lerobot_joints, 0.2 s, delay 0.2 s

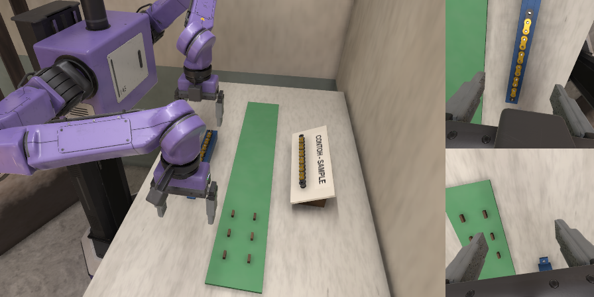R joints 133 76 54 104 -42 -115 -33, 463 -406 133, 0 0 -100, -99 -10 0, 94. L joints 130 -3 70 88 -22 -88 19, 392 -113 164, 1 -1 -100, -99 -10 -1, 94. Torso joints 671. Base. Camera 656 -802 643, -22 75 -62, 96 28 0
{"right_j1.pos": 132.5, "right_j2.pos": 76.4, "right_j3.pos": 54.5, "right_j4.pos": 104.4, "right_j5.pos": -41.6, "right_j6.pos": -114.7, "right_j7.pos": -32.6, "right_grip.pos": 100, "left_j1.pos": 129.7, "left_j2.pos": -2.9, "left_j3.pos": 70.2, "left_j4.pos": 87.9, "left_j5.pos": -22.4, "left_j6.pos": -87.9, "left_j7.pos": 19.3, "left_grip.pos": 100, "t1.pos": 671.0, "forward.pos": 0.0, "left.pos": 0.0, "turn_left.pos": 0.0}

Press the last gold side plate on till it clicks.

{"right_j1.pos": 132.6, "right_j2.pos": 76.5, "right_j3.pos": 54.5, "right_j4.pos": 104.4, "right_j5.pos": -41.5, "right_j6.pos": -114.9, "right_j7.pos": -32.5, "right_grip.pos": 100, "left_j1.pos": 133.4, "left_j2.pos": 10.2, "left_j3.pos": 69.5, "left_j4.pos": 100.8, "left_j5.pos": -22.7, "left_j6.pos": -88.7, "left_j7.pos": 18.8, "left_grip.pos": 100, "t1.pos": 670.1, "forward.pos": 0.0, "left.pos": 0.0, "turn_left.pos": 0.0}
